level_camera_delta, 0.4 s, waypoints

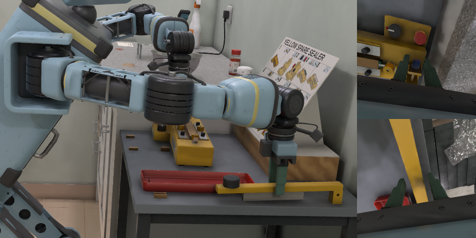R 279 497 1343, 4 100 0, 14 0 -99, 47. L 28 446 1832, 0 100 0, -9 0 100, 29. Base. Camera 536, 2 25 97, 100 -9 0

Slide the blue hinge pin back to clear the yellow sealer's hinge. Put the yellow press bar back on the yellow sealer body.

R500503500500499500456 L500503500500500500471
